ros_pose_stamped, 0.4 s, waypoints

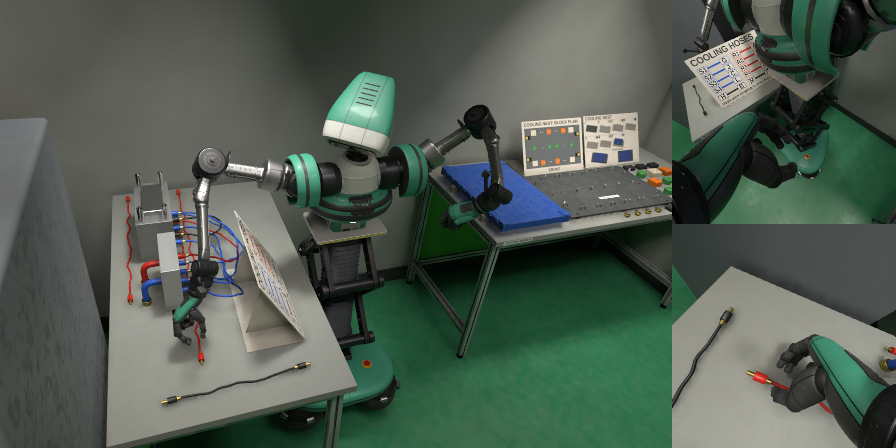R 320 -619 917, 33 25 -91, -4 -96 -28, 28, tips 15 25 124, 23 69 126, 6 68 125, -10 40 66, -21 39 60. L 254 291 1143, -35 20 -92, 32 94 9, 29, tips 15 -25 124, 24 -69 125, 7 -68 125, -10 -40 66, -21 -39 60. Base. Camera 1444 -670 2093, -76 33 -56, 35 93 8
right_pose: {position: {x: 0.3200, y: -0.6185, z: 0.9169}, orientation: {x: -0.977, y: 0.045, z: -0.162, w: 0.134}}
right_gripper: {position: 0.0285}
right_thumb: {thumb_x: 0.0149, thumb_y: 0.0249, thumb_z: 0.1242}
right_index: {index_x: 0.0232, index_y: 0.0685, index_z: 0.1257}
right_middle: {middle_x: 0.0063, middle_y: 0.0684, middle_z: 0.1250}
right_ring: {ring_x: -0.0099, ring_y: 0.0404, ring_z: 0.0661}
right_little: {little_x: -0.0210, little_y: 0.0395, little_z: 0.0598}
left_pose: {position: {x: 0.2535, y: 0.2909, z: 1.1428}, orientation: {x: -0.153, y: -0.967, z: -0.074, w: 0.192}}
left_gripper: {position: 0.0288}
left_thumb: {thumb_x: 0.0152, thumb_y: -0.0249, thumb_z: 0.1242}
left_index: {index_x: 0.0241, index_y: -0.0688, index_z: 0.1248}
left_middle: {middle_x: 0.0065, middle_y: -0.0684, middle_z: 0.1253}
left_ring: {ring_x: -0.0099, ring_y: -0.0401, ring_z: 0.0662}
left_little: {little_x: -0.0212, little_y: -0.0389, little_z: 0.0599}
base: {forward: 0.0000, left: 0.0000, turn_left: 0.000}

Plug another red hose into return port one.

right_pose: {position: {x: 0.3494, y: -0.6116, z: 0.8814}, orientation: {x: -0.987, y: 0.005, z: -0.156, w: -0.029}}
right_gripper: {position: 0.0288}
right_thumb: {thumb_x: 0.0149, thumb_y: 0.0250, thumb_z: 0.1242}
right_middle: {middle_x: 0.0064, middle_y: 0.0683, middle_z: 0.1250}
right_ring: {ring_x: -0.0098, ring_y: 0.0398, ring_z: 0.0652}
right_little: {little_x: -0.0207, little_y: 0.0395, little_z: 0.0599}
left_pose: {position: {x: 0.2535, y: 0.2908, z: 1.1428}, orientation: {x: -0.153, y: -0.967, z: -0.075, w: 0.192}}
left_gripper: {position: 0.0292}
left_thumb: {thumb_x: 0.0152, thumb_y: -0.0247, thumb_z: 0.1242}
left_index: {index_x: 0.0243, index_y: -0.0686, index_z: 0.1249}
left_middle: {middle_x: 0.0065, middle_y: -0.0691, middle_z: 0.1254}
left_ring: {ring_x: -0.0100, ring_y: -0.0401, ring_z: 0.0663}
left_little: {little_x: -0.0210, little_y: -0.0395, little_z: 0.0593}
base: {forward: -0.0001, left: -0.0001, turn_left: 0.001}
